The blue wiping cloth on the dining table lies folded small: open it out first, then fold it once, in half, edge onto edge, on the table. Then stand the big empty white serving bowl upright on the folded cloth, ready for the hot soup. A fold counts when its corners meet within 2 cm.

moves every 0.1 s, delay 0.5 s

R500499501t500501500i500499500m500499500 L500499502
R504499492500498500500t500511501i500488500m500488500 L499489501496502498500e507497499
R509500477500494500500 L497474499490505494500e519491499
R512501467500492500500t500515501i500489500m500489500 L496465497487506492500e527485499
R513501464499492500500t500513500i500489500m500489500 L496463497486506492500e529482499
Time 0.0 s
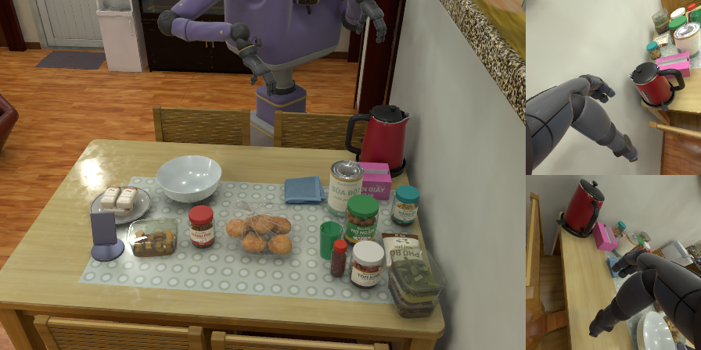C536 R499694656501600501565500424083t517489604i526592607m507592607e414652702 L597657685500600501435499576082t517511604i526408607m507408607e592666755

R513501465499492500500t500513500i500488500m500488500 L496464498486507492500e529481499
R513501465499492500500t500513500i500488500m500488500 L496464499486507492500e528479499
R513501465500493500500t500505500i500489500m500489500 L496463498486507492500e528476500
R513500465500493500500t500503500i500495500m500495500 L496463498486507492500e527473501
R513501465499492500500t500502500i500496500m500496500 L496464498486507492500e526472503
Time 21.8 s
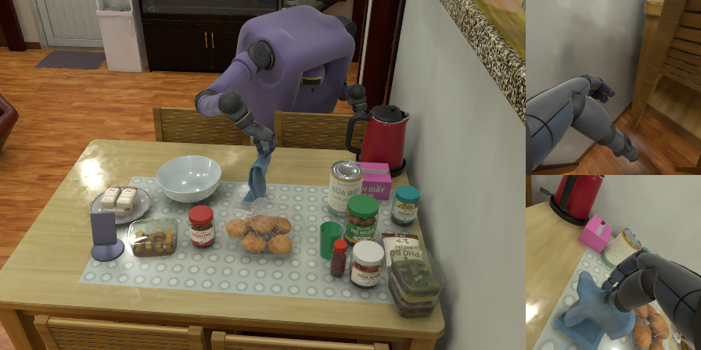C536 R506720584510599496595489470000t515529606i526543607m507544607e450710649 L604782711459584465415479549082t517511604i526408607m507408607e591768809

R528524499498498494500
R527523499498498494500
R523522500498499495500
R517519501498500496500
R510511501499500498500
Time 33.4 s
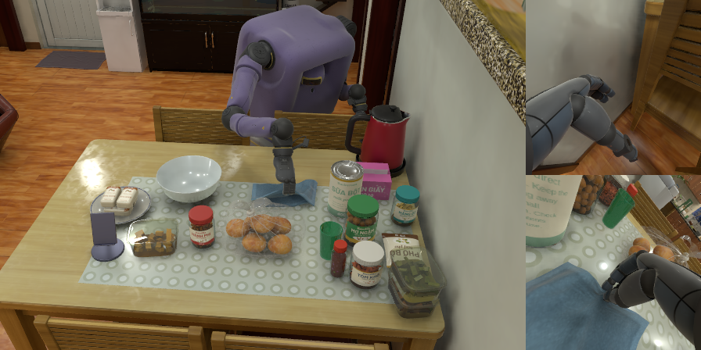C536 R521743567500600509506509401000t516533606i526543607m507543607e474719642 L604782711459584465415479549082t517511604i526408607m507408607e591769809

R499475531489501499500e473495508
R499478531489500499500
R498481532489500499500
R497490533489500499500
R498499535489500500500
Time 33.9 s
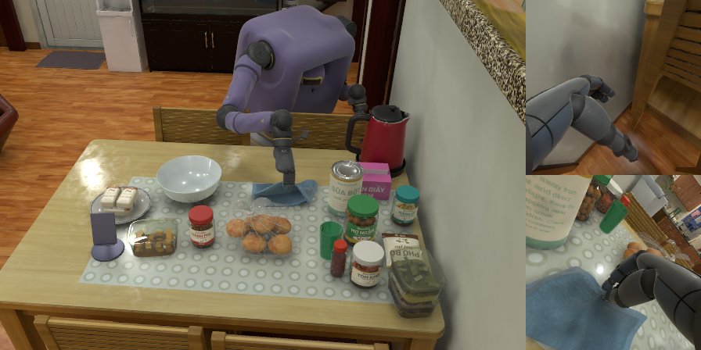C536 R521737573500600499506499400000t517533606i526543607m507543607e468720644 L604782711459584465415479549082t517511604i526408607m507408607e591769809

R498509537490500500500
R498515537490500499500
R498519536492500499500
R498521535494500500500
R498522532495500500500
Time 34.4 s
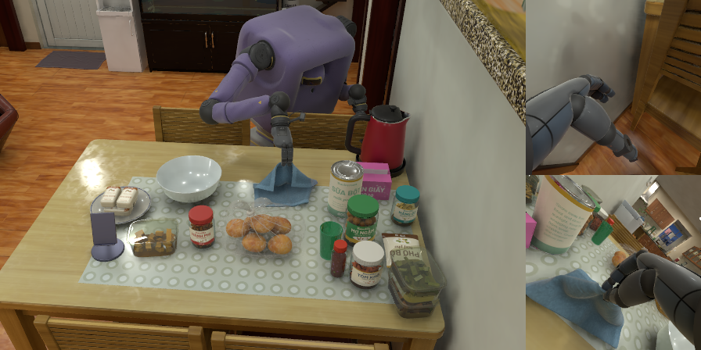C536 R520729591501597476506476403000t517533606i526543607m507543607e450716651 L604782711459584465415479549082t517511604i526408607m507408607e591769808

R498523529496500500500
R498524526497500500500
R499522522498500500500
R499513513
R499504505
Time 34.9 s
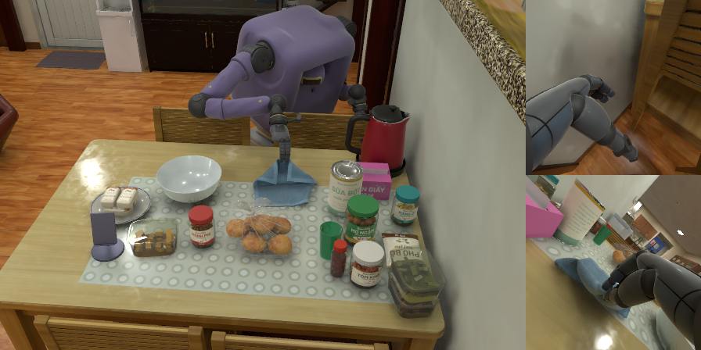C536 R519740610502593462505462408000t517533606i526543607m507543607e441715658 L604782711459584465415479549082t517511604i526408607m507408607e591769808

hold
hold
hold
hold
hold
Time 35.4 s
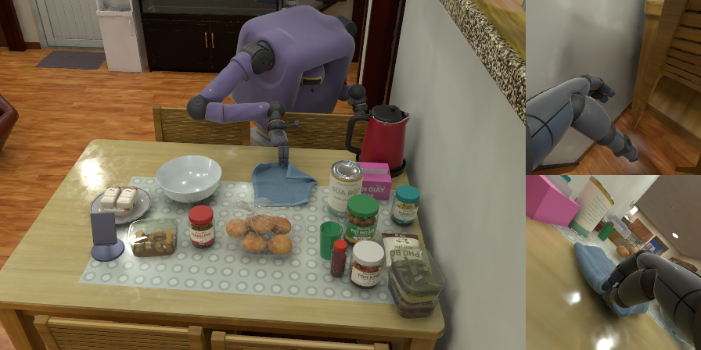C536 R518750618502591459505459409000t517533606i526543607m507543607e440719661 L604782711459584465415479549082t517511604i526408607m507408607e591769808

R500499500
hold
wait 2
Rt503526487i500485490m500492495
Rt501512494i500497496m500502499
Rt500494499i500512500m500509500
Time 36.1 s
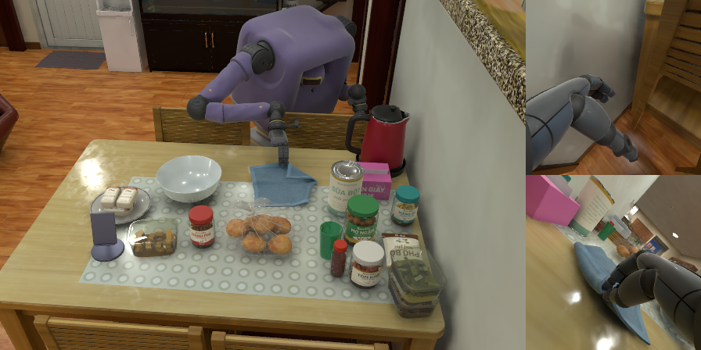C536 R518750618502591460505460409000t517533606i526543607m507543607e440719661 L604782711459584465415479549082t517511604i526408607m507408607e591769808

Rt500488500i500512500m500513500
Rt500486500i500516500m500514500
Rt500490500i500510500m500510500
Rt500497500i500505500m500505500
Ri500501500m500501500
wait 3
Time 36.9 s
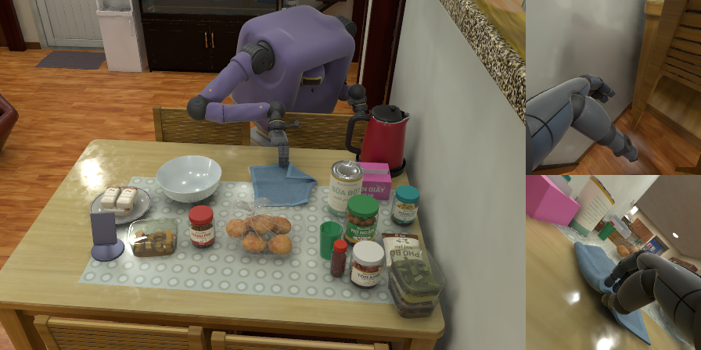C536 R518750618502591460505460409019t517523606i526557606m507557606e440719661 L604782711459584465415479549082t517511604i526408607m507408607e591769808

hold
R499491501
R499478501e500488494
R499471498502500500500
R499472494506499500500
R497476488510499501500
R496480482514499501500
R497482479517498501500
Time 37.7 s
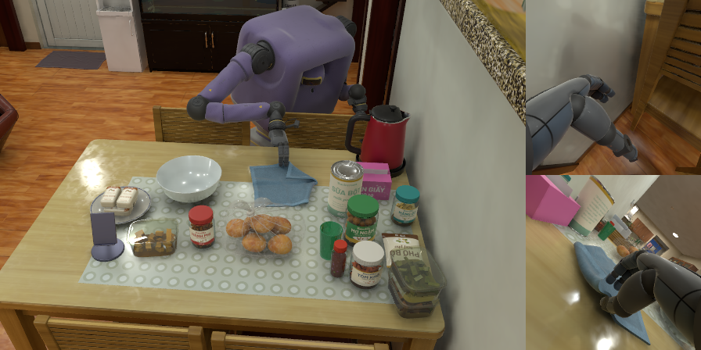C536 R518748618502591460505460409023t517521606i526560606m507560606e439716660 L604782711459584465415479549082t517511604i526408607m507408607e591769808

R497483479518498501500
R498486485514498500500
R499493494507499500500
hold
hold
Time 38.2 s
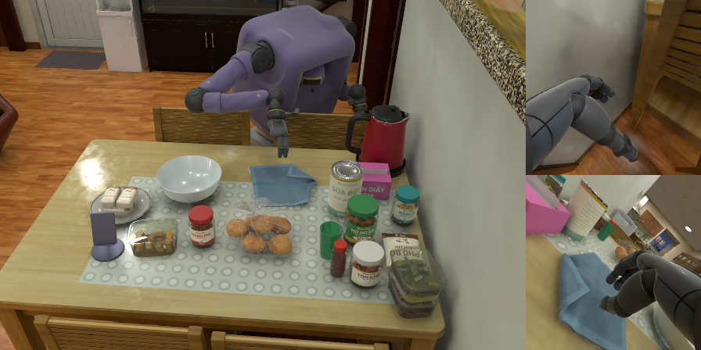C536 R517736613501596473507473404023t517521606i526560606m507560606e439708657 L604782711459584465415479549082t517511604i526408607m507408607e591769808

hold
hold
hold
hold
R499498502
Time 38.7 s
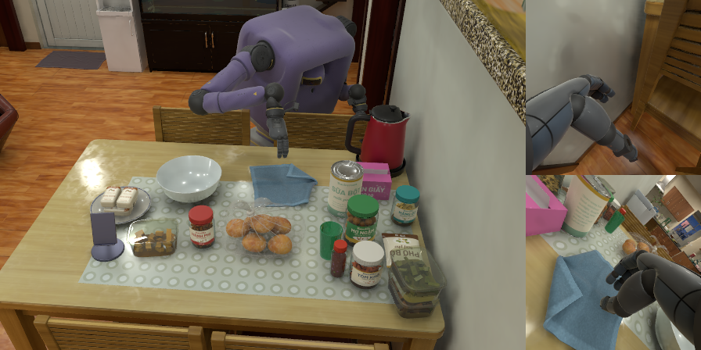C536 R517731607501600493509493401023t517521606i526560606m507560606e443709654 L604782711459584465415479549082t517511604i526408607m507408607e591769808

hold
R500499502
hold
R500501500t500504500i500496500m500496500
R499514490503498500500
R499529480505497501500t500504500i500496500m500496500
R500532479505498501500t500506499i500497499m500499500
R501529485503498501500t500500499i500501500
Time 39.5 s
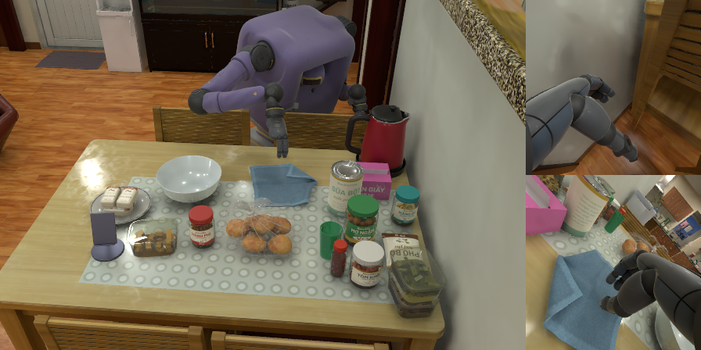C536 R516731607501600493509493401023t517521606i526560606m507560606e443709654 L604782711459584465415479549082t517511604i526408607m507408607e591769808

R501523494501499500500t500505499i500496499m500498500
R502518502t500498500i500501500m500501500
R507513507t500503500i500498500m500499500
R512508510t500498501i500500501
R517502513
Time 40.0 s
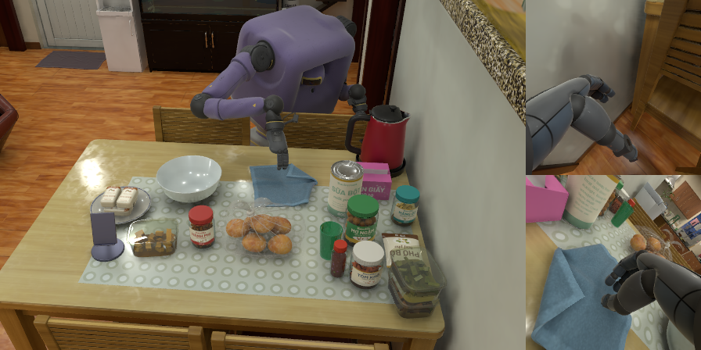C536 R517743599500600499513499401013t517527605i526555606m507555606e446715654 L604782711459584465415479549082t517511604i526408607m507408607e591769808

R519498516
R521496518
R523495519t500499500
R523494519
R523493519e522509493
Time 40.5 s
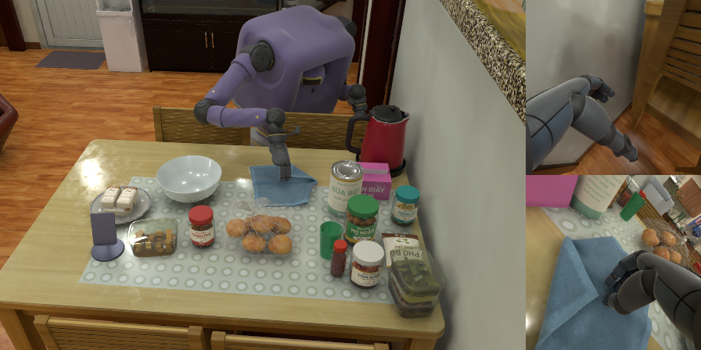C536 R520752600500600500513500401011t517528605i526554606m507554606e449721654 L604782711459584465415479549082t517511604i526408607m507408607e591769808

R523492519
R523491518
R521488517
R517482514
R510474508
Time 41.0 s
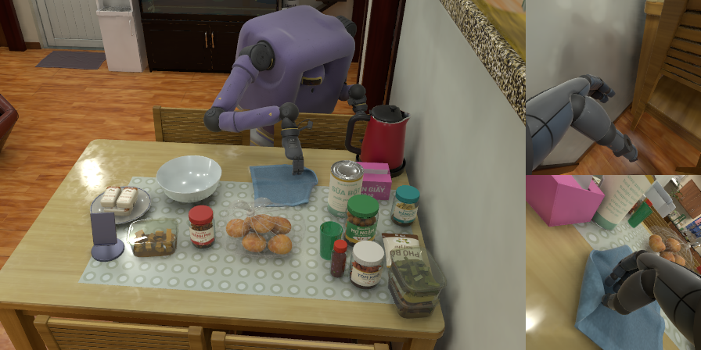C536 R532751610500600500513500401013t517526606i526554606m507554606e459728652 L604782711459584465415479549082t517511604i526408607m507408607e591769808

R502470499e509484489
R493474483501500500500e496476489
R484481468502501500500e490479492
R480486460503502500500e491485496
R479488456502502500500
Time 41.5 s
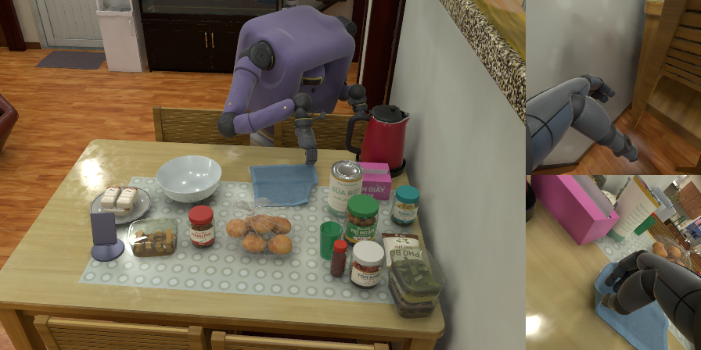C536 R542745617500600500513500401013t517526606i526554606m507554606e469731649 L604782711459584465415479549082t517511604i526408607m507408607e591769808

R478488455502501500500
R480490459502501501500
R488493475
R496497493
hold
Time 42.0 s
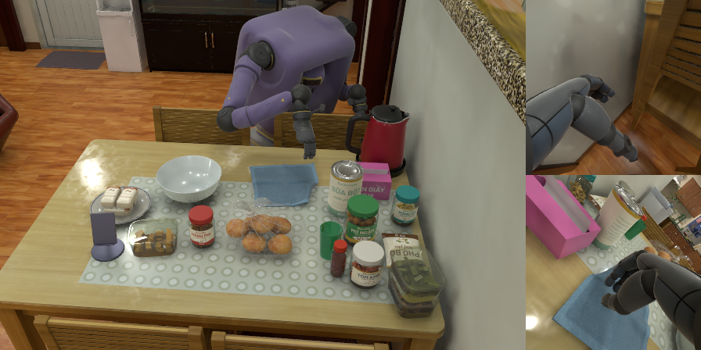C536 R537733603500600503511503401013t517526606i526554606m507554606e467720644 L604782711459584465415479549082t517511604i526408607m507408607e591768809

hold
R500506485501502500500t500495500i500505500m500505500
R500515469503503500500
R501519462504503500500
R501518463503503500500i500502500m500502500
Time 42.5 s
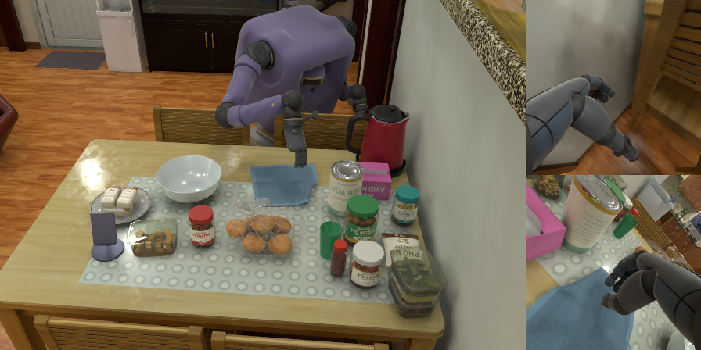C536 R530730589499600506510506401013t517526606i526554606m507554606e468717643 L604782711459584465415479549082t517511604i526408607m507408607e591768809

R500517466502503500500
R500518471502503500500
R500518479
R501518488500501500500
R500517495
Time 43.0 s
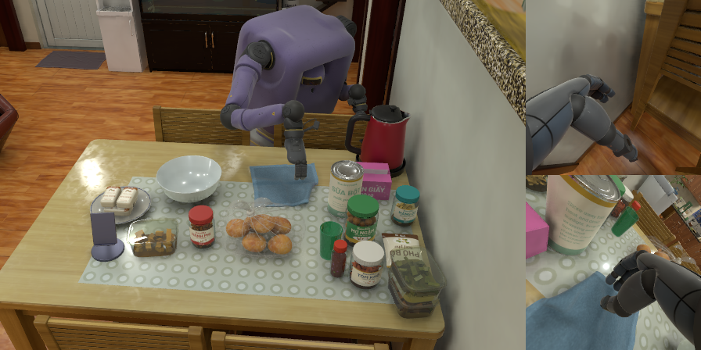C536 R530737576500599510506510401022t517521606i526559606m507559606e477717641 L604782711459584465415479549082t517511604i526408607m507408607e591768809

R500516500
R500510502500500500500
hold
hold
hold
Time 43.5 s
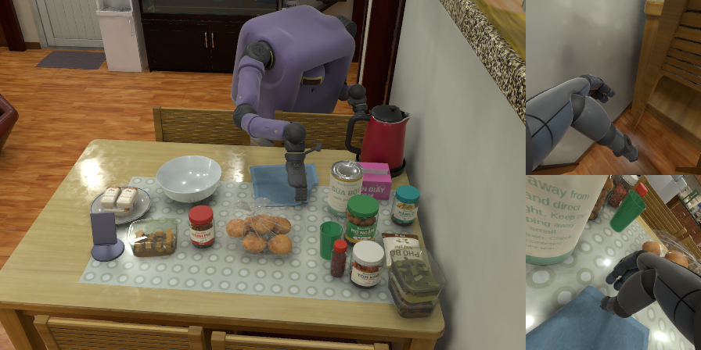C536 R531748563500599514502514401023t517521606i526559606m507559606e485717640 L604782711459584465415479549082t517511604i526408607m507408607e591768809

R500498501
hold
R500499501
R500500501
R500501502
R500501502
R500500501
R500500501
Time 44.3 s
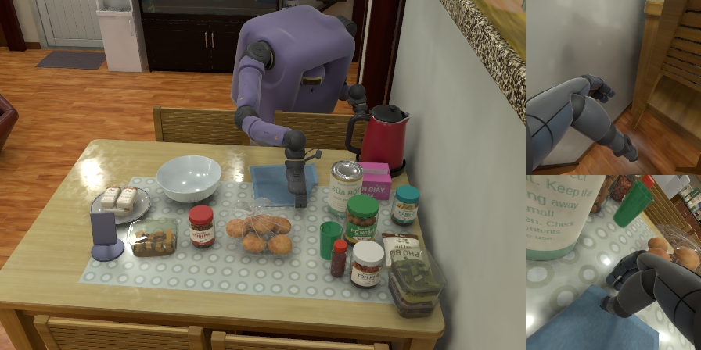C536 R531752563500599514502514401023t517521606i526559606m507559606e485718640 L604782711459584465415479549082t517511604i526408607m507408607e591768809

R500500502
R499500502
R500498501
R500498501
R500498502
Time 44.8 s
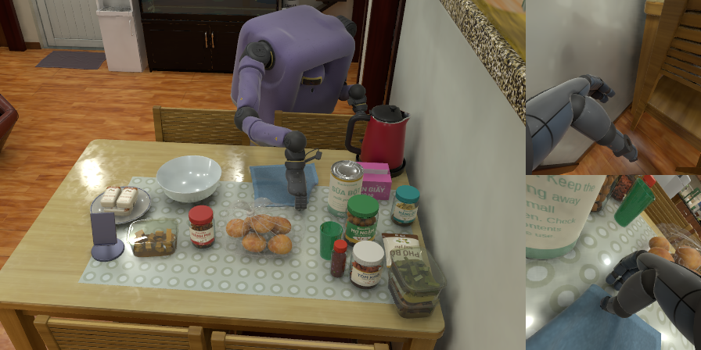C536 R531753563501599514502514401023t517521606i526559606m507559606e485719640 L604782711459584465415479549082t517511604i526408607m507408607e591768809

hold
hold
hold
Rt500506500i500496500m500496500
Ri500495500m500495500
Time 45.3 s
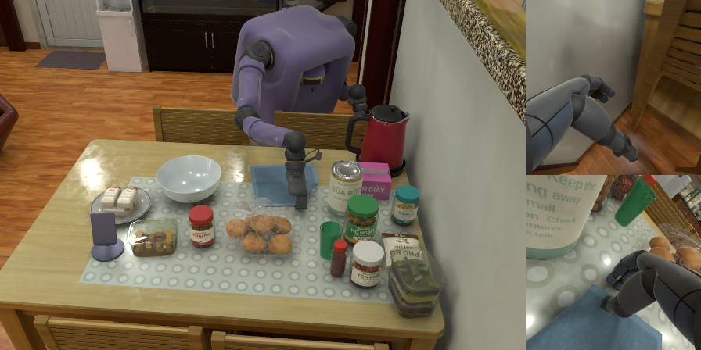C536 R531753563500599514502514401023t517521606i526559606m507559606e485719640 L604782711459584465415479549082t517511604i526408607m507408607e591768809

hold
Rt500505500i500495500m500495500
Rt500504500i500495500m500495500
Rt500504500i500495500m500495500
Rt500505500i500495500m500495500
Rt500505500i500495500m500495500
